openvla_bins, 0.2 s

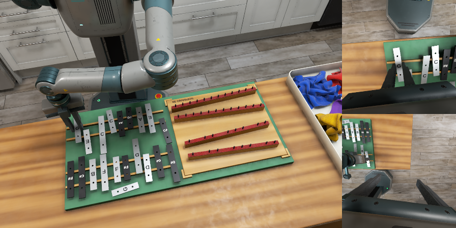R -641 -124 828, 3 57 82, -100 7 -1, 128. L -358 50 1059, 3 58 82, 96 -24 13, 21. Base. Camera 1727, -3 -57 -82

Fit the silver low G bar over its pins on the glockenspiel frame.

128 128 128 128 128 128 255 131 117 113 129 125 126 0 128 128 128
